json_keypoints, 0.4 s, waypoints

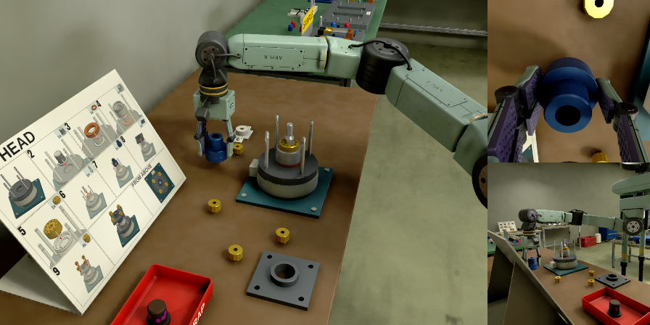R 829 -166 60, 0 0 -100, -100 -2 0, 54. Base. Camera 451 714 643, 28 -79 -55, -95 -32 -1
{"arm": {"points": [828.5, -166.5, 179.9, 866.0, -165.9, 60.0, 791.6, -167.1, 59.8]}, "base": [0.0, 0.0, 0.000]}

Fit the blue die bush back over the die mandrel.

{"arm": {"points": [809.4, -164.8, 262.4, 841.3, -164.5, 142.5, 777.9, -165.5, 142.4]}, "base": [0.2, -0.1, 0.000]}
